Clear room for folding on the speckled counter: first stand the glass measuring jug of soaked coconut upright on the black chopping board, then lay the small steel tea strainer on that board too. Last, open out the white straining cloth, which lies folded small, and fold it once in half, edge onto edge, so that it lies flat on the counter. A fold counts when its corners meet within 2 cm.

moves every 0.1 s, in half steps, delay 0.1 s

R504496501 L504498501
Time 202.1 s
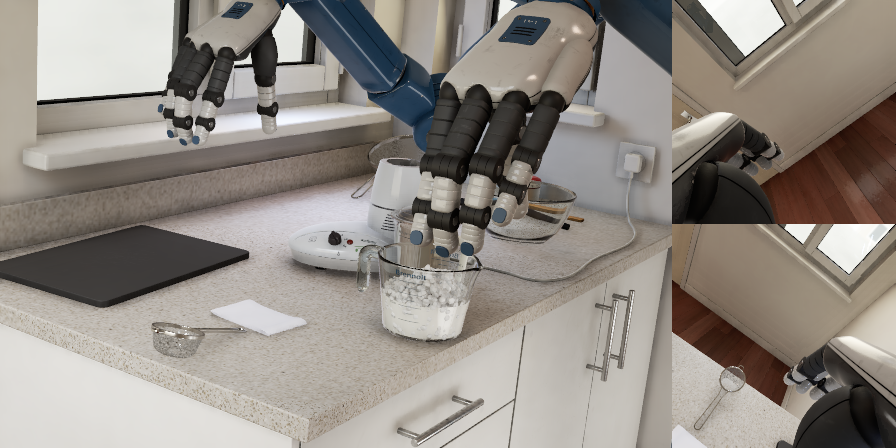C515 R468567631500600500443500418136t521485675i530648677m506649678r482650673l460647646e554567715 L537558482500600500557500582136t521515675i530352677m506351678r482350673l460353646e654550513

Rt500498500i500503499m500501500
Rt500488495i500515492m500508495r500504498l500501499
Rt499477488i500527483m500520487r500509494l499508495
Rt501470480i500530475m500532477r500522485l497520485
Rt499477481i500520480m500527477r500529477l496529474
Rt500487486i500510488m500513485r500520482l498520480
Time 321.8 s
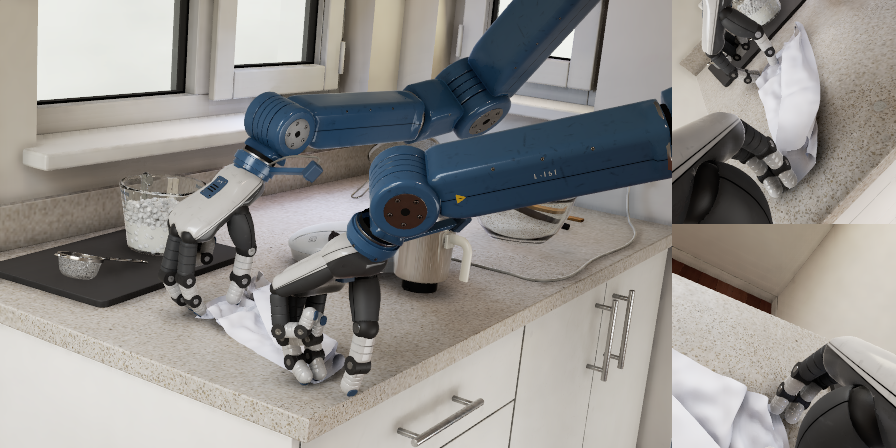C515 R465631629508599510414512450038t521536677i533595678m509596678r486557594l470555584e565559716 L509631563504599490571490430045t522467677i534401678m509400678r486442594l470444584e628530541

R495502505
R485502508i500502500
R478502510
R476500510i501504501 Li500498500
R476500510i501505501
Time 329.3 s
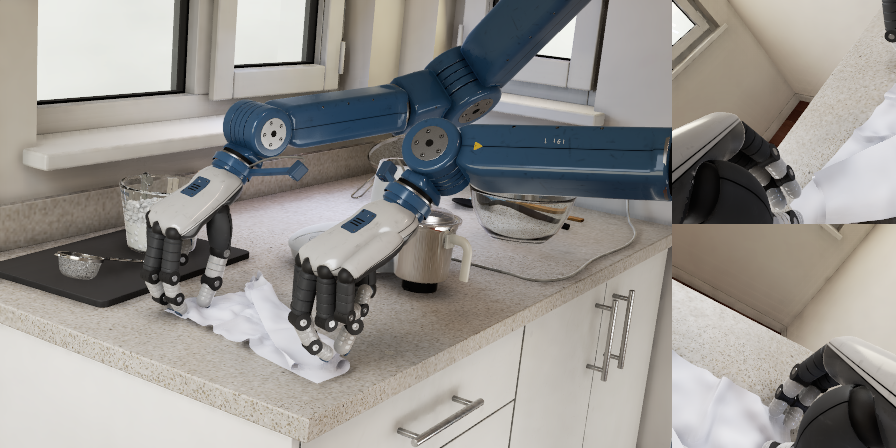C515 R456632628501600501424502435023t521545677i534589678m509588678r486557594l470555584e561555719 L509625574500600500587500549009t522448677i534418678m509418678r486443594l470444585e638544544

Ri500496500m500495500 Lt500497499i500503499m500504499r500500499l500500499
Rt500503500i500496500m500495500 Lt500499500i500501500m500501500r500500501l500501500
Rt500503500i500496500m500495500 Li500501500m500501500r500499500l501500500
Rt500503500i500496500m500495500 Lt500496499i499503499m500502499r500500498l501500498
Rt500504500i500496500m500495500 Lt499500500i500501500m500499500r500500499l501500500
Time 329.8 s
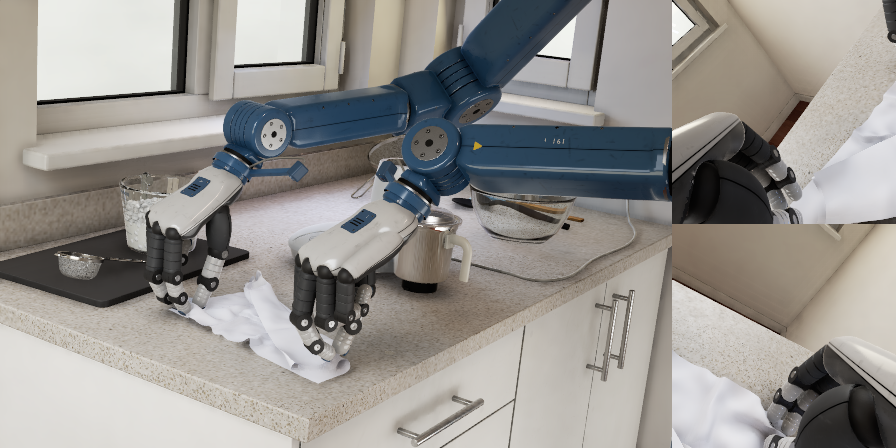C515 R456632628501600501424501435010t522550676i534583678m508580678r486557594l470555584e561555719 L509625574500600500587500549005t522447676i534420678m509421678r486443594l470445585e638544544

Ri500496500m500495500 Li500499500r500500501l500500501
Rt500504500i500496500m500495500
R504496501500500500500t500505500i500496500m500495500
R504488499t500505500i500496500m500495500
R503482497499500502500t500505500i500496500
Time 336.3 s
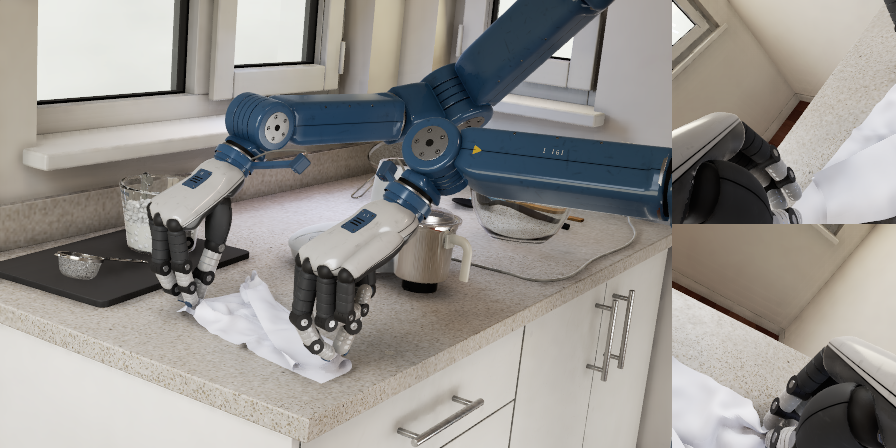C515 R456629628500600500424500435000t522557678i534573679m510572679r485561580l469560572e559563723 L509625574500600500587500549005t521447676i533420678m509420678r486443594l470444585e638553539

hold
hold
hold
L502498501e490494502
Le484482496
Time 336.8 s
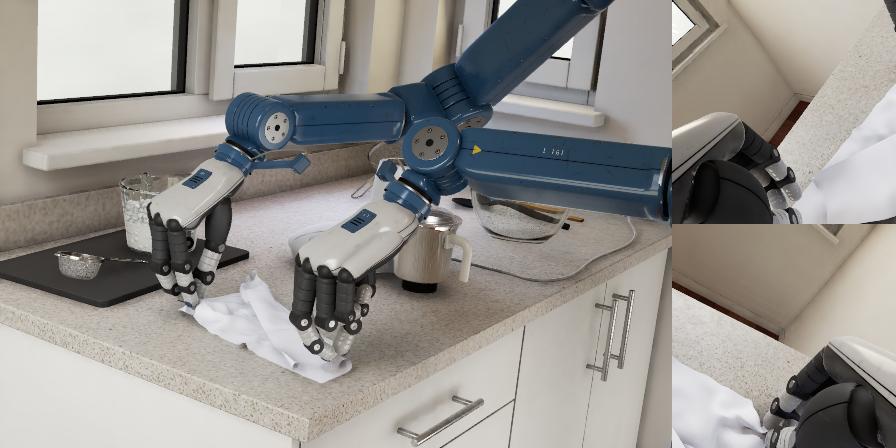C515 R456629628500600500424500435000t522557678i534573679m510572679r485561580l469560572e559563723 L509625574500600500587500549005t521447676i533420678m509420678r486443594l470444585e638553539

Le481472490
Le481468488
L500502500502496500500e478476503
L494512501503484497500e475490531
L493518504503480495500e473496546
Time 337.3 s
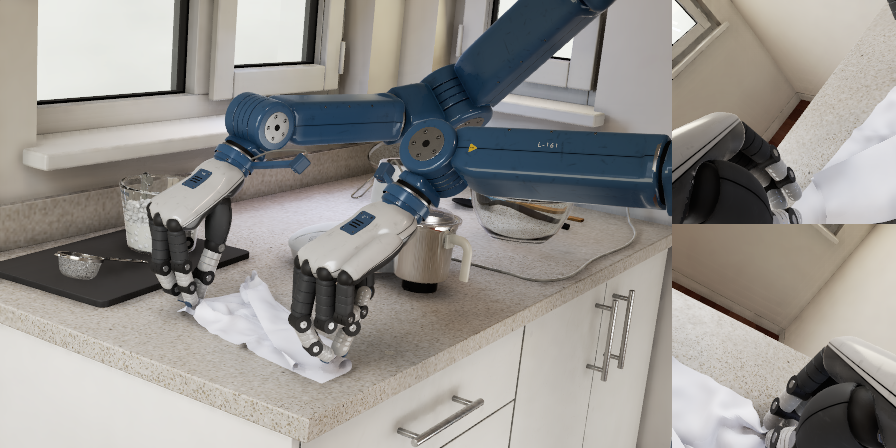C515 R456629628500600500424500435000t522557678i534573679m510572679r485561580l469560572e559563724 L508626574500600501586499551005t521447676i533420678m509420678r486443594l470444585e635547536

L495518505501484496500e475494539
L496514501500490498500e478488526
L500510500e483486515
L502508500500498500500e486486510
L504508499e488486509
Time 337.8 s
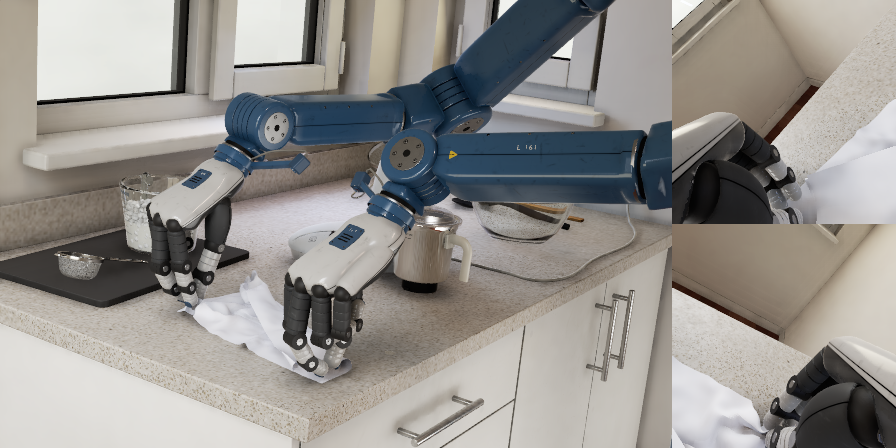C515 R456629628500600500424500435000t522557678i534573679m510572679r485561580l469560572e559563724 L506631575503600502580496560005t521447676i533420678m509420678r486443594l470444585e630545542

L504506499e490490509
L502500501e492494510
Le494498510
Li501499501
hold
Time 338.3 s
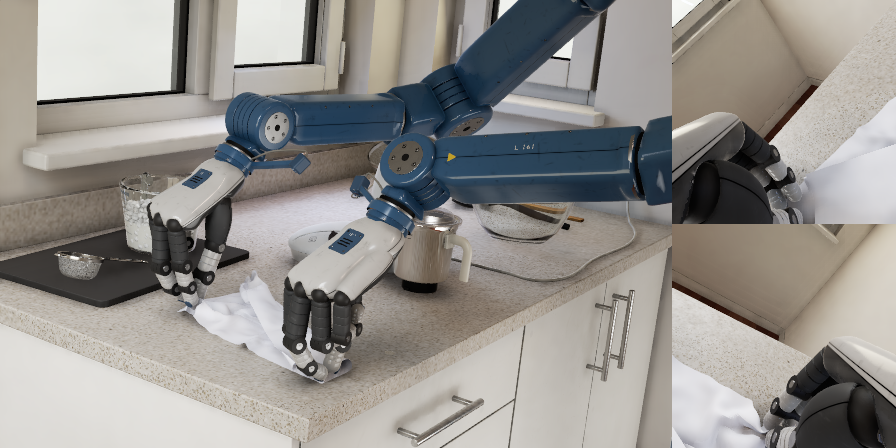C515 R456629628500600500424500435000t522557678i534573679m510572679r485561580l469560572e559563724 L506632575503600502580496560005t521447676i533421677m509420678r486443594l470444585e629543542

hold
Lt500503500i500495501m500497500
Lt500506500i500490501m500493500
Lt500509500i501485501m500491500
Lt500510500i500482500m500490500
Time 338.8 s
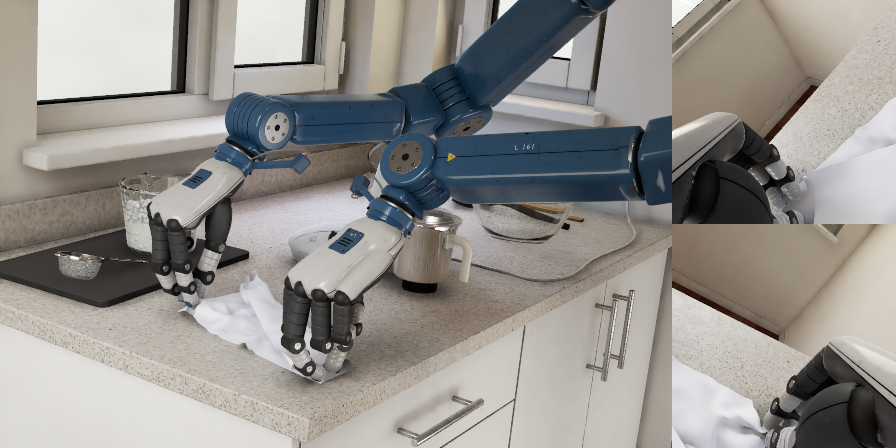C515 R456629628500600500424500435000t522557678i534573679m510572679r485561580l469560572e559563724 L506632575503600502580496560014t521451676i533417678m509415678r486443594l470444585e628543542

Lt500510500i500481500m500491500
Li500486500
Li500491500
L504502499500500500500
Lt501497500i500495501m500501500
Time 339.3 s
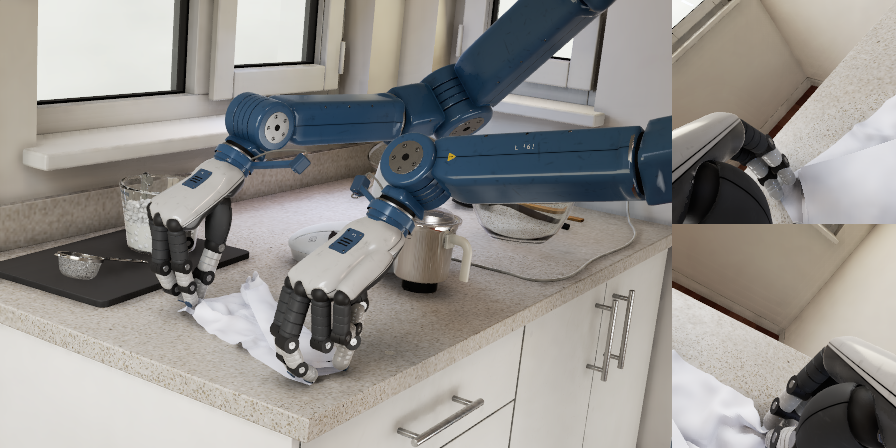C515 R456629628500600500424500435000t522557678i534573679m510572679r485561580l469560572e559563724 L506632575503600502580497560040t521462676i533397677m509405678r486443594l470444585e629543542

Lt501493500i500500501m500502500r500500498l500500498
Lt501490498i500503500m500504499r500500496l501500496
Lr500500496l501499496
Lt500496499i500503500r500500496l501499496
Lt499510502i501505501m500496501r500500503l500500503
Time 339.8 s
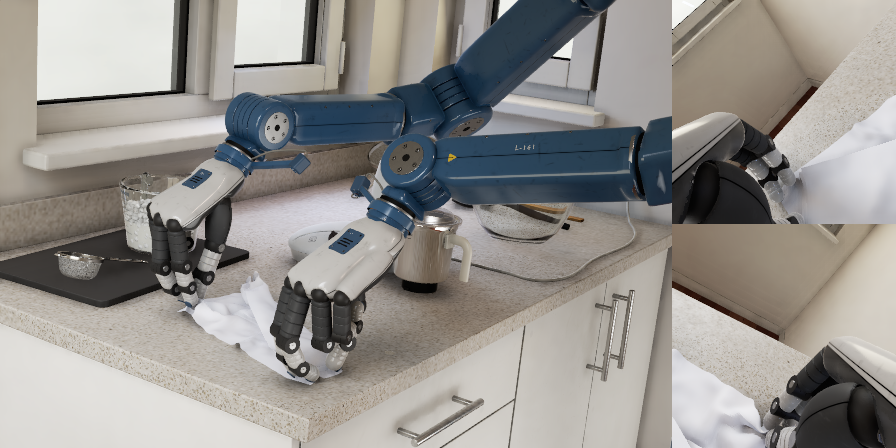C515 R456629628500600500424500435000t522557678i534573679m510572679r485561580l469560572e559563723 L506632575502600502580497560028t522453675i533399677m509409677r486443590l470444581e629543542

Li501506501r500500503l500501504
Li500507501r500500503
Lr500500502
Li500503500l500500501
Li500501500
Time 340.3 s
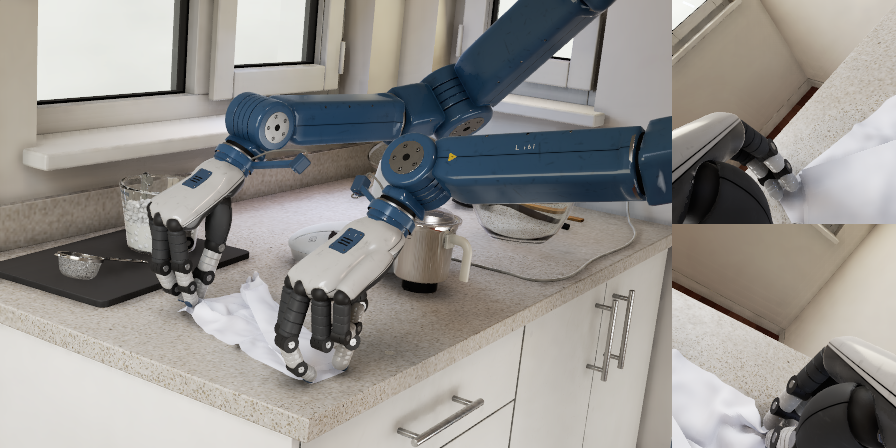C515 R456629628500600500424500435000t522557678i534573679m510572679r485561580l469560572e559563724 L506632575502600502580497560036t521463677i534407678m509405678r486443594l470445584e629543542

hold
Li500499500
Li500498500
hold
Li500498500
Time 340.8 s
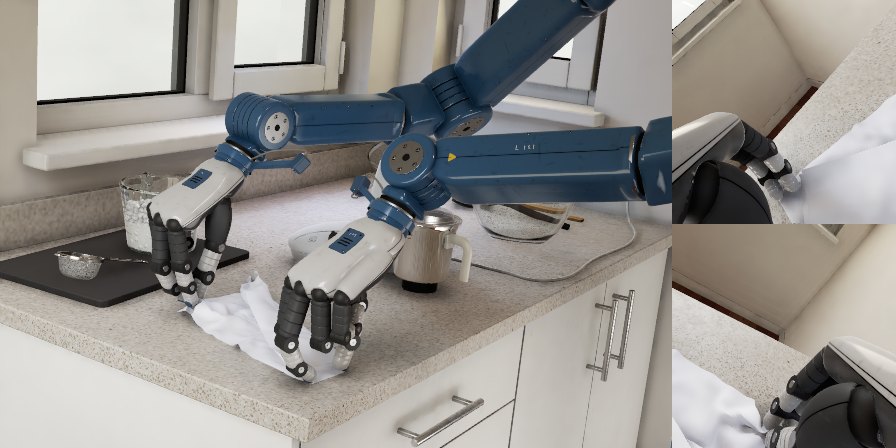C515 R456629628500600500424500435000t522557678i534573679m510572679r485561580l469560572e559563724 L506632575502600502580497560036t521463677i534407678m509405678r486443594l469445585e629543542

Li500497500
hold
hold
Li501497501
hold
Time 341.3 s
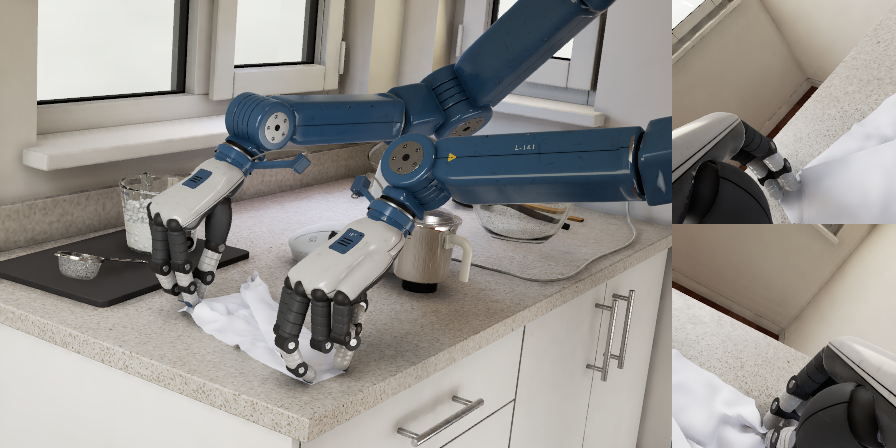C515 R456629628500600500424500435000t522557678i534573679m510572679r485561580l469560572e559563724 L506632575502600502580497560036t521463677i533406677m509405678r486443594l469445585e629543542

Lm500499500
Li500497501
Li500496501
hold
hold
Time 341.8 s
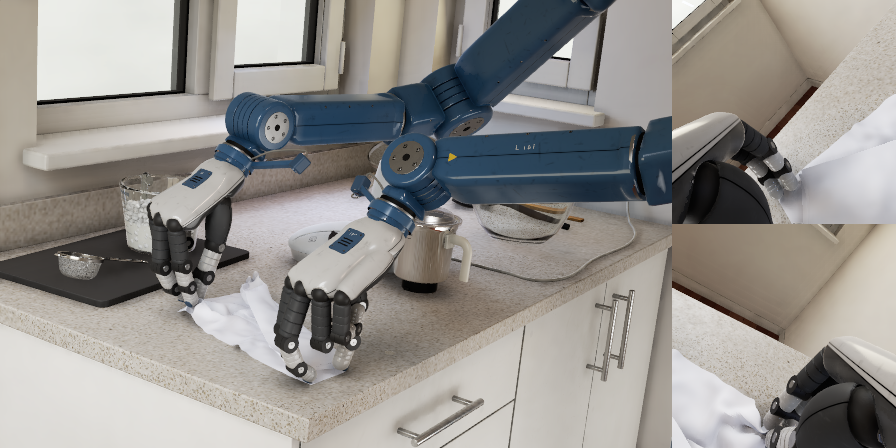C515 R456629628500600500424500435000t522557678i534573679m510572679r485561580l469560572e559563724 L506632575502600502580497560037t521463677i534405678m509404678r486443594l469445585e629543542

hold
hold
Li501496502
Lt500498500i501497501m500501500
Lt500495500i500503500m500504500
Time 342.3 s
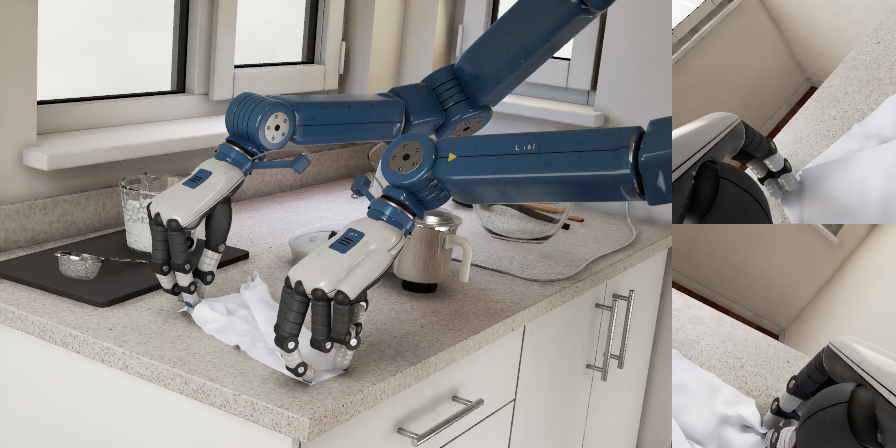C515 R456629628500600500424500435000t522557678i534573679m510572679r485561580l469560572e559563723 L506632575502600502580497560037t521463677i534405678m509404678r486443594l469445585e629543542

Lt500494500i500506500m500505500
Lt500495500m500505500
Lt500495500i500505500m500505500
Lt500496500i500506500m500505500
Lt500495500i500505500m500505500
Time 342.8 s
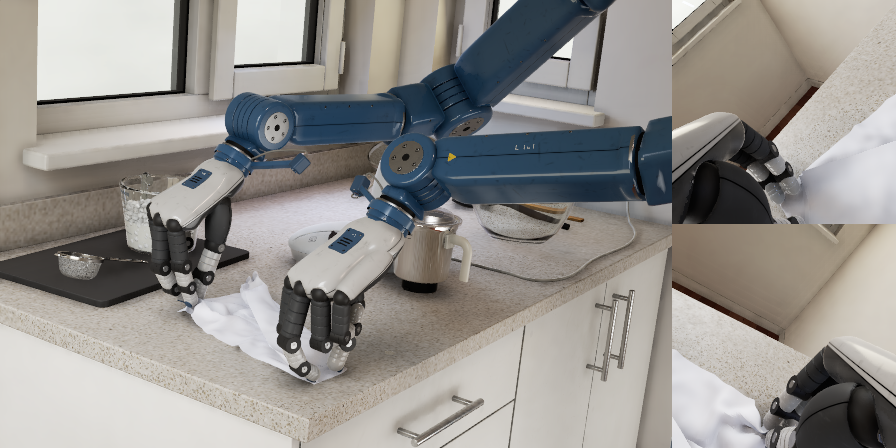C515 R456629628500600500424500435000t522557678i534573679m510572679r485561580l469560572e559563723 L506632575502600502580497560023t521455677i534411678m509411678r486443594l469445585e629543542

Lt500495500i500505500m500505500
Lt500495500i500505500m500505500
Lt500495500i500505500m500505500
Lt500495500i500505500m500505500
Lt500495500i500505500m500505500
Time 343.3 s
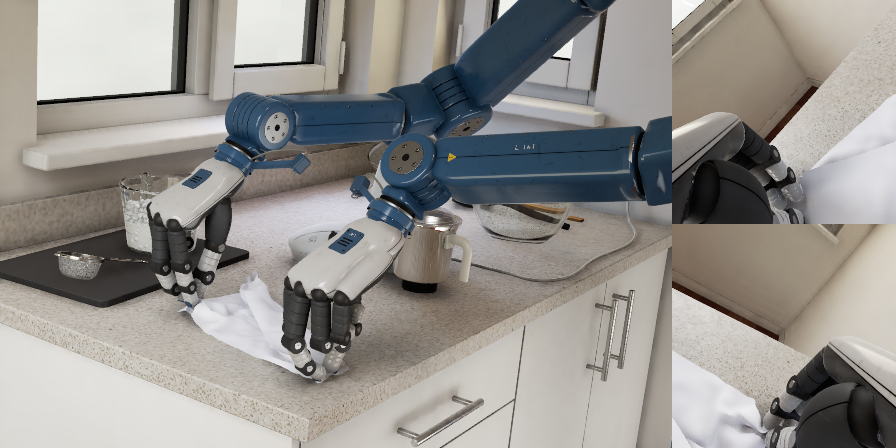C515 R456629628500600500424500435000t522557678i534573679m510572679r485561580l469560572e559563724 L506632575502600502580497560007t521448677i534421678m509419678r486443594l469445585e629543542

Lt500495500i500505500m500505500
Lt500495500i500505500m500505500
Lt500495500i500505500m500505500
Lt500494500m500505500
Lt500495498m500502499r500500499l501500499
